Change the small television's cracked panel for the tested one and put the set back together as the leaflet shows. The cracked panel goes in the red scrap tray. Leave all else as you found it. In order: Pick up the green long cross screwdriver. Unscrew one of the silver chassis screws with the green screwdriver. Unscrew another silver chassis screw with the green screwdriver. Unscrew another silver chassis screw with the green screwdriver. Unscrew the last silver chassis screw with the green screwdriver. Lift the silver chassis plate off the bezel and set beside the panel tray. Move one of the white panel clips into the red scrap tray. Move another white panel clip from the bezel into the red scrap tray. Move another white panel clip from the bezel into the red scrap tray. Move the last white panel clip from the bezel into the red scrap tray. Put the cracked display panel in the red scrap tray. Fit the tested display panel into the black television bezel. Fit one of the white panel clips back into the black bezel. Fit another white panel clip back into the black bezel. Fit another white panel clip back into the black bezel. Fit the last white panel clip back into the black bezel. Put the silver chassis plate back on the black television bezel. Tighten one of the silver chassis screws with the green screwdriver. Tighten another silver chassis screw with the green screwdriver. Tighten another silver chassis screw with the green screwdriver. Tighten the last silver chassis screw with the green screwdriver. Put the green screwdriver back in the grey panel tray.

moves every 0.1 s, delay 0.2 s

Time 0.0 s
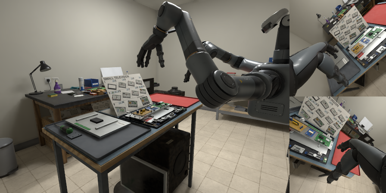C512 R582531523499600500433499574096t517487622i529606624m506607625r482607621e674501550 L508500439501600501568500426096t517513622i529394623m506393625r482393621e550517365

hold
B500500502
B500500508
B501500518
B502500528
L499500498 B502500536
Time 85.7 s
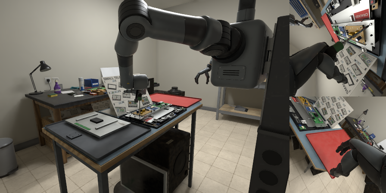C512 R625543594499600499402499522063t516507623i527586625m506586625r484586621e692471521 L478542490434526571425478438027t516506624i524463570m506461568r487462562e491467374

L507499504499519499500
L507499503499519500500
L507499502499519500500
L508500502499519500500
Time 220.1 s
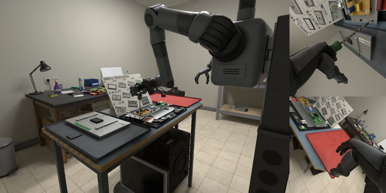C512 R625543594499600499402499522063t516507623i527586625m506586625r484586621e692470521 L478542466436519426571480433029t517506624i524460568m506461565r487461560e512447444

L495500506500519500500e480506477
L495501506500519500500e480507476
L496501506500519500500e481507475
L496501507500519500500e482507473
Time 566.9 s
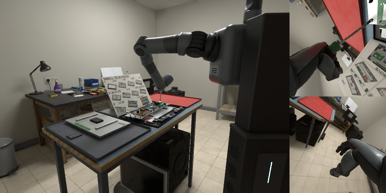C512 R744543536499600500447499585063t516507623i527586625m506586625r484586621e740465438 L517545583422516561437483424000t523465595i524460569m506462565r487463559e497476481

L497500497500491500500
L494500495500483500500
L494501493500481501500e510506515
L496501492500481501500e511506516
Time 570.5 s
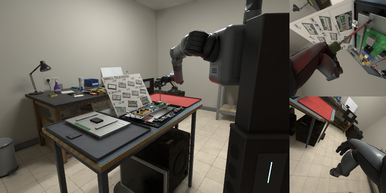C512 R744543536499600500447499585063t516507623i527586625m506586625r484586621e740465437 L523544555468515406592483466000t523465595i524460569m506462565r487463559e553484516

L493496502501516500500
L493498504500518500500
L493500506500519500500
L494500507500519500500e487483496
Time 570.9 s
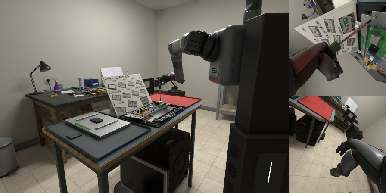C512 R744543536499600500447499585063t516507623i527586625m506586625r484586621e740465437 L520541556454515413586484452000t523465595i524460569m506462565r487463559e550474516

L494499506500519499500e484483495
L494500507500519499500e482487494
L494501507500519500500e478493493
L495500508500519500500e474497492
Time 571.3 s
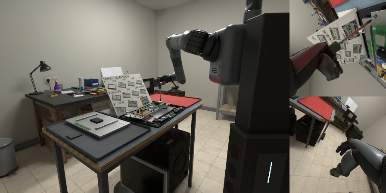C512 R744543536499600500447499585063t516507623i527586625m506586625r484586621e740465438 L517541559431515429569483429000t523465595i524460569m506462565r487463559e545466514

L496500508500518500500e473498491
Re500499500 L496500508500518500500e473501490
L497501508500519500500e473502488
L498501507500519500500e473503487
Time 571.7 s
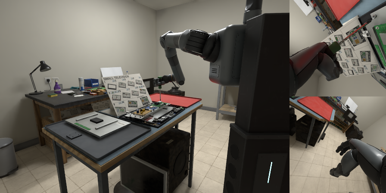C512 R744543536499600500447499585063t516507623i527586625m506586625r484586621e740465438 L514541563414515452546483413000t523465595i524460569m506462565r487463559e534464511

L499499507500519500500e473504486
L499500509500519499500e473505485
L499501509500518500500e474507484
L499500509501518500500e475508483
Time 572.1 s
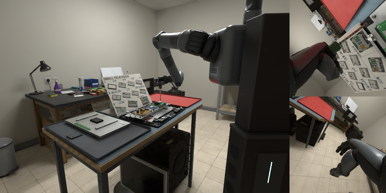C512 R744543536499600500447499585063t516507623i527586625m506586625r484586621e740466437 L513541568403515479519483403000t523465595i524460569m506462565r487463559e523466506

L500501508500519500500e476508482
L501500508500519500500e477507481
L502500509500519500500e480504482
L503500509500519500500e483501483
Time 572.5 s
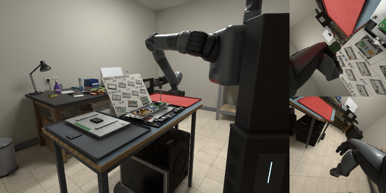C512 R744543536499600500447499585063t516507623i527586625m506586625r484586621e740466437 L513542573401516506491483402000t523465595i524460569m506462565r487463559e512469498

L503500508500519500500e482502481
L503500507500519500500
L502500508500519500500
L503501508500520500500
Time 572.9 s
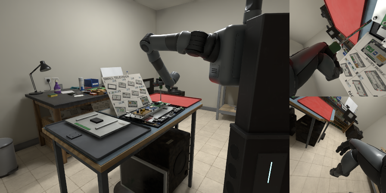C512 R744543536499600500447499585063t516507623i527586625m506586625r484586621e740465437 L515542578407515534464483408000t523465595i524460569m506462565r487463559e504470491

L504501507500520500500e487501482
L504501507500519500500e488502482
L504501506500519499500e491499486
Re500499500 L506500506500519499500
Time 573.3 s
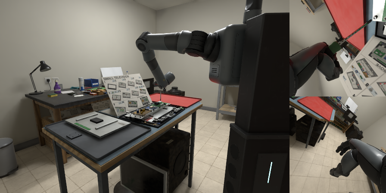C512 R744543536499600500447499585063t516507623i527586625m506586625r484586621e740465438 L517541583421515559439483423000t523465595i524460569m506462565r487463559e499470484

L506500505499519500500
L507501504499519500500
L507500504500519499500
L507501503500519499500
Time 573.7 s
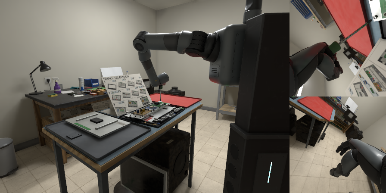C512 R744543535499600500447499585063t516507623i527586625m506586625r484586621e740465437 L521542586441515579419483443000t523465595i524460569m506462565r487463559e496470478

L506502503499519500500e502494502
L506501503499519500500e505491507
L507500503499519500500
L508501501499519500500
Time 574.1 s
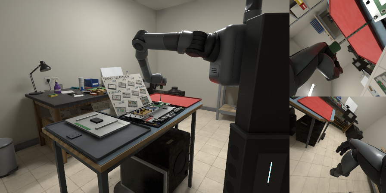C512 R744543536499600500447499585063t516507623i527586625m506586625r484586621e740465437 L526542588466514593407483468000t523465595i524460569m506462565r487463559e495468477

L509500500499519500500
L509500499499519500500
L509500500499519500500
L509500499499519500500
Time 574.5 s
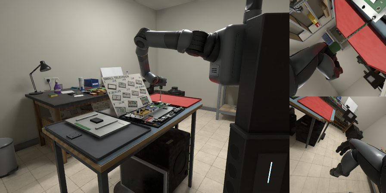C512 R744543536499600500447499585063t516507623i527586625m506586625r484586621e740465438 L531542588494515599401483497000t523465595i524460569m506462565r487463559e498465481

L508500498499519500500
L508500497500519500500
L508500497500519500500
L508500496500518500500
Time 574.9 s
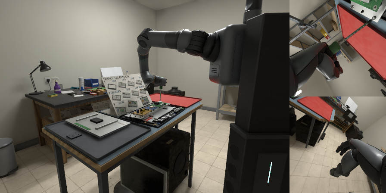C512 R744543536499600500447499585063t516507623i527586625m506586625r484586621e740465438 L535542588523515596405483525000t523465595i524460569m506462565r487463559e502465488

L507500495500517500500
L504500496500511500500
hold
hold
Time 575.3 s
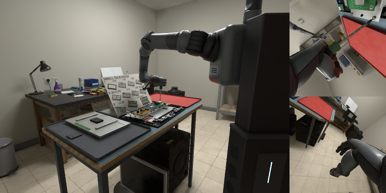C512 R744543536499600500447499585063t516507623i527586625m506586625r484586621e740465437 L540542585548515586415483550000t523465595i524460569m506462565r487463559e507468494

hold
hold
L500500501
L501500501
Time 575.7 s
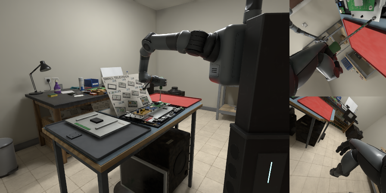C512 R744543536499600500447499585063t516507623i527586625m506586625r484586621e740465437 L540542585551515585417483553000t523465595i524460569m506462565r487463559e508469495

L501501501500500499500
L501502500
L500503500
L501503500
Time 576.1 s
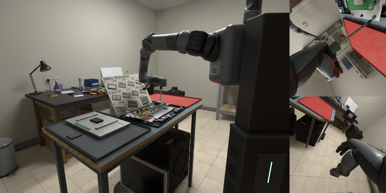C512 R744543536499600500447499585063t516507623i527586625m506586625r484586621e740465438 L541543586551515585417484553000t523465595i524460569m506462565r487463559e508470495

L501502500
L501502500
hold
hold
